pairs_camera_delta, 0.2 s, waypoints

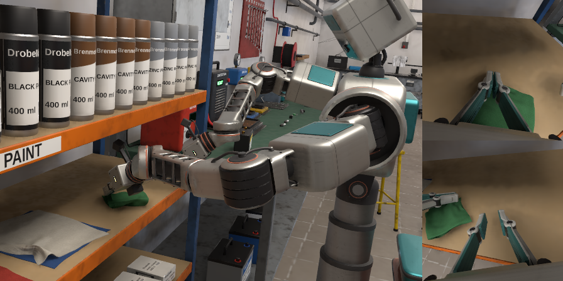R -177 102 1479, -86 50 12, 0 -23 97, 27. L -298 144 1367, -56 34 75, 76 -16 64, 1. Camera 1424, 9 -97 -23

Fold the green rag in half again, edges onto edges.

R: position x=-1 y=-1 z=+0 rotation rx=+0.2 ry=+0.0 rz=-0.1 | L: position x=+1 y=-8 z=-2 rotation rx=-0.4 ry=-0.5 rz=+0.4 grip=-1
